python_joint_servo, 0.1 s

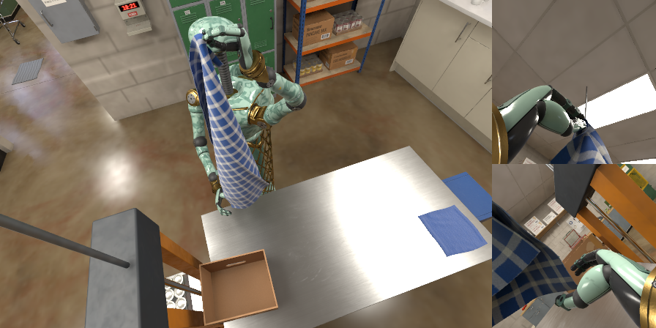R joints 30 -5 121 60 28 -15 -92, 430 184 164, 3 99 12, 100 -3 0, 50, tips 13 8 105, 18 71 105, 3 70 106. L joints 171 43 59 68 -34 9 22, 339 203 875, 63 -68 38, -1 -49 -87, 0, tips 12 -28 105, 18 -39 104, 3 -40 105. Torso joints 840. Camera 722 527 1122, -44 -34 -83, -46 88 -11
right.servo_j([0.517, -0.087, 2.112, 1.046, 0.495, -0.259, -1.598])
right.gripper.move(0.050)
right.move_thumb(0.013, 0.008, 0.105)
right.move_index(0.018, 0.071, 0.105)
right.move_middle(0.003, 0.070, 0.106)
left.servo_j([2.991, 0.744, 1.029, 1.184, -0.601, 0.153, 0.384])
left.gripper.move(0.000)
left.move_thumb(0.012, -0.028, 0.105)
left.move_index(0.018, -0.039, 0.104)
left.move_middle(0.003, -0.040, 0.105)
torso.move(0.840)

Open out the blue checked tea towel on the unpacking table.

right.move_middle(0.004, 0.070, 0.106)
left.move_thumb(0.015, -0.050, 0.096)
left.move_index(0.016, -0.025, 0.097)
left.move_middle(0.004, -0.035, 0.101)
